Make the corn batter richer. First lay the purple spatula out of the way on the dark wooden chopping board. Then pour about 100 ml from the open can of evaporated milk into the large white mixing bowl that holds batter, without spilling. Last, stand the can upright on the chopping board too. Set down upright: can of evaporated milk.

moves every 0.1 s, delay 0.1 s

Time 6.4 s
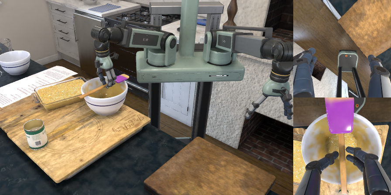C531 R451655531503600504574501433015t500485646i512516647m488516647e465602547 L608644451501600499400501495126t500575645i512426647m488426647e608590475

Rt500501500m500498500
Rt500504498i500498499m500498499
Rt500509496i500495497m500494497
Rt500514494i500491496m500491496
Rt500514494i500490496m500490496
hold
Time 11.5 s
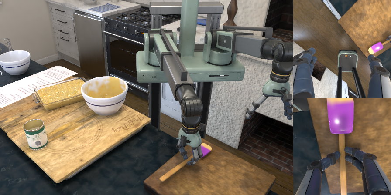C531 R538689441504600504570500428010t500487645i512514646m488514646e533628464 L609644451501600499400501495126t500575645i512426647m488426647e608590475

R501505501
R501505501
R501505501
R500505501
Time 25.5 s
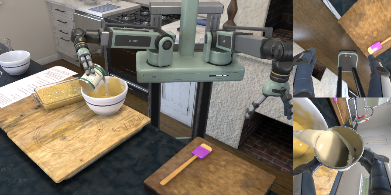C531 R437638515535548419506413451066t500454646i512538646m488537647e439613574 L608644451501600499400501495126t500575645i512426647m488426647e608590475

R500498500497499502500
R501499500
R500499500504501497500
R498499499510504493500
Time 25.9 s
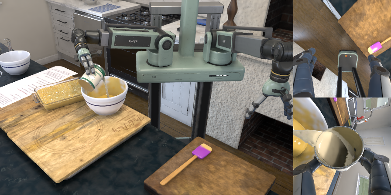C531 R437638515535547419507412452066t500454646i512538646m488537647e439613574 L608644451501600499400501495126t500575645i512426647m488426647e608590475

R497499499515505491500
R497500500516506490500
R497500501516506489500
R497500501516506489500
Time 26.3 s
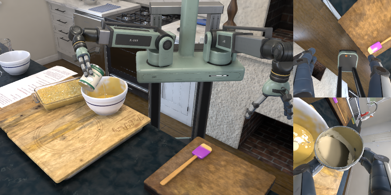C531 R436638515536557426493423437066t500454646i512538646m488537647e436609570 L608644451501600499400501495126t500575645i512426647m488426647e608590475

R498499501516506488500
R498498501516506488500
R499498502515505488500
R500499502514504489500
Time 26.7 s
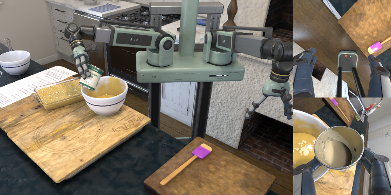C531 R435639515540565435478438425066t500454646i512538646m488537647e433605566 L608644451501600499400501495126t500575645i512426647m488426647e608590475

R500499502510502492500
hold
hold
R501499500
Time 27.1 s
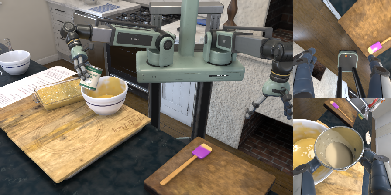C531 R435639516544567440473447420066t500454646i512538646m488537647e430604563 L608644451501600499400501495126t500575645i512426647m488426647e608590475

hold
hold
hold
hold
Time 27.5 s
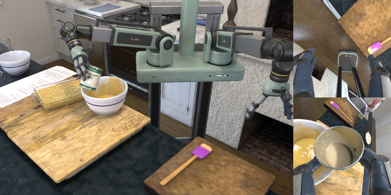C531 R435639516544567440473447420066t500454646i512538646m488537647e430604563 L608644451501600499400501495126t500575645i512426647m488426647e608590475

R500500500
hold
hold
hold
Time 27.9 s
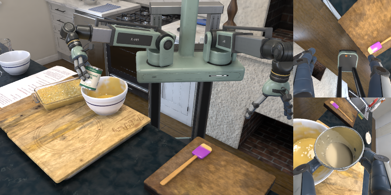C531 R435639516544567440473447420066t500454646i512538646m488537647e430604563 L608644451501600499400501495126t500575645i512426647m488426647e608590475

R509495496502500498500
R519492491504500497500
R532490482507500495500
R541490475509500493500
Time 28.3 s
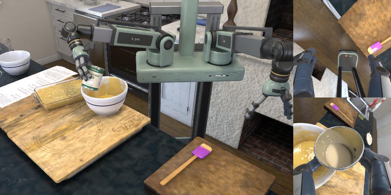C531 R440638513546568443471451418066t500454646i512538646m488537647e434602560 L608644451501600499400501495126t500575645i512426647m488426647e608590475

R549492468510500491500
R555494463510501490500
R557496461511501490500
R557497461511501491500
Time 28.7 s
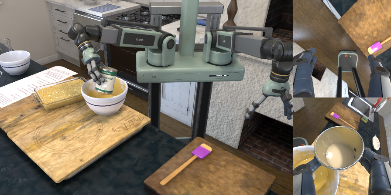C531 R459636501553569452466466413066t500455646i512538646m488537647e445600546 L608644451501600499400501495126t500575645i512426647m488426647e607590475

R555497461510502491500
R555498461510502491500
R555501460510502491500
R555504459510502491500
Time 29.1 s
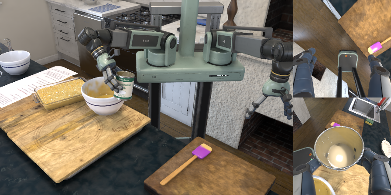C531 R478636487560569460461481410066t500455646i512538646m488537647e457600531 L608644451501600499400501495126t500575645i512426647m488426647e608590475

R554507459509503492500
R552508459508503492500
R552508459507502493500
R552509459506502494500
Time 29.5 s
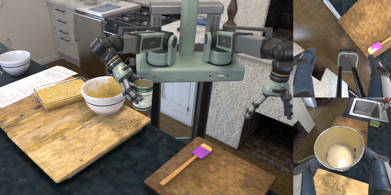C531 R497639472565567466457495410066t500455646i512538646m488537647e469603515 L608644451501600499400501495126t500575645i512426647m488426647e608590475

R553509459504502496500
R553509459502503498500
R552510458
R552512456500502500500
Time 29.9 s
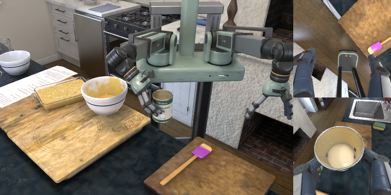C531 R515643458567567467455501411066t500455646i512538646m488537647e483606502 L608644451501600499400501495126t500575645i512426647m488426647e607590475

R552516456499502500500
R551520457499503500500
R548523458
R545525457499502500500
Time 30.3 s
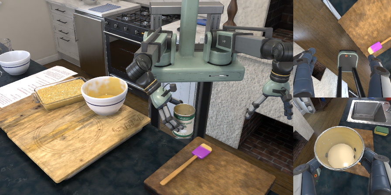C531 R534650442566567465453501412066t500455646i512538646m488537647e497612488 L609644451501600499400501495126t500575645i512426647m488426647e607590475

R542528457499502500500
R540532458
R537535461
R533537464
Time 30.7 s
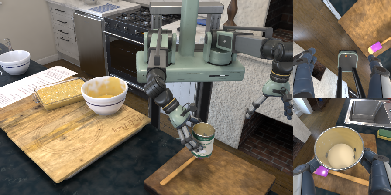C531 R548661427566567464452501412066t500455646i512538646m488537647e510621475 L609644451501600499400501495126t500575645i512426647m488426647e608590475

R527539470
R521539477
R515537484
R509533489
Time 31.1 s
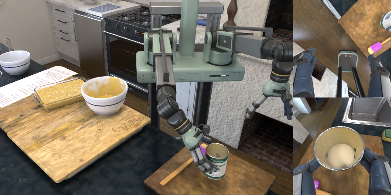C531 R557675418565566464452500413066t500455646i512538646m488537647e517633466 L609644451501600499400501495126t500575645i512426647m488426647e608590475

R504527494500501500500
R502520498
R500512500
hold
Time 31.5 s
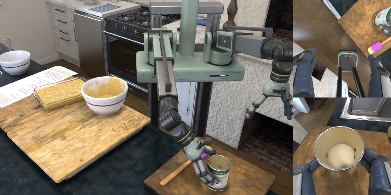C531 R558683416565566463451500413066t500455646i512538646m488537647e518640464 L609644451501600499400501495126t500575645i512426647m488426647e608590475

hold
hold
Rt500517498i500487498m500486498
R499500501t500506500i500495500m500495500
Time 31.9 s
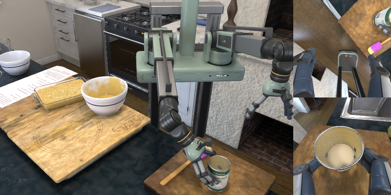C531 R558683416565566463451500413066t500454646i512538646m488537647e518640464 L609644451501600499400501495126t500575645i512426647m488426647e608590475

Rt500499500i500501500m500501500
R497499501t500497500i500503500m500503500
R493495504t500495500i500505500m500505500
R487488507t500483500i500521500m500521500
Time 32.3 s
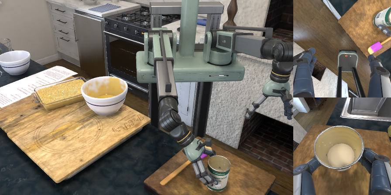C531 R557683417565566463451500413073t500451646i512541647m488540647e517640464 L609644451501600499400501495126t500575645i512426647m488426647e608590475

R478477512t500483500i500522500m500522500
R471467516t500489499i500516499m500516499
R468459518t500498499i500506499m500506499
R472454517t500501500
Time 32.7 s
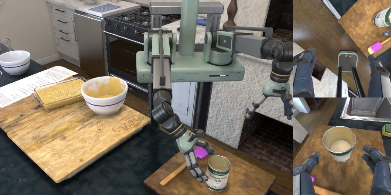C531 R548673422565566463451500413108t500436645i512561647m488561647e510631469 L609644451501600499400501495126t500575645i512426647m488426647e608590475

R479456513t500502500
R487462509
R494476505
R498488502
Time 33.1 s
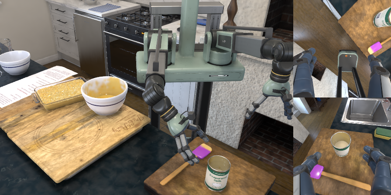C531 R543660425565566463451500413106t500438645i512561646m488561647e505620473 L609644451501600499400501495126t500575645i512426647m488426647e608590475

hold
hold
hold
hold
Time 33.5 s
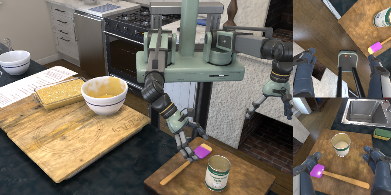C531 R542659425565566463451500413106t500438645i512561646m488561647e505620473 L608644451501600499400501495126t500575645i512426647m488426647e608590475

hold
hold
hold
hold
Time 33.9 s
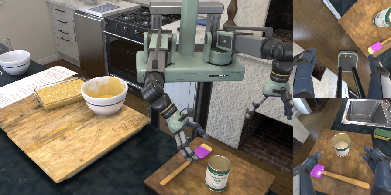C531 R542659425565566463451500413106t500438645i512561646m488561647e505620473 L608644451501600499400501495126t500575645i512426647m488426647e608590475

hold
hold
hold
hold
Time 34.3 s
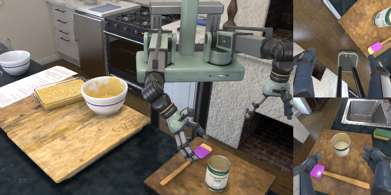C531 R542659425565566463451500413106t500438645i512561646m488561647e505620473 L609644451501600499400501495126t500575645i512426647m488426647e608590475

hold
hold
hold
hold
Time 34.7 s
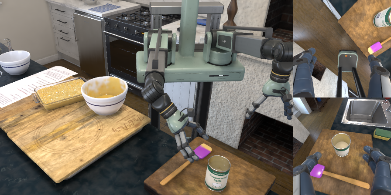C531 R542659425565566463451500413106t500438645i512561646m488561647e505620473 L609644451501600499400501495126t500575645i512426647m488426647e608590475

done
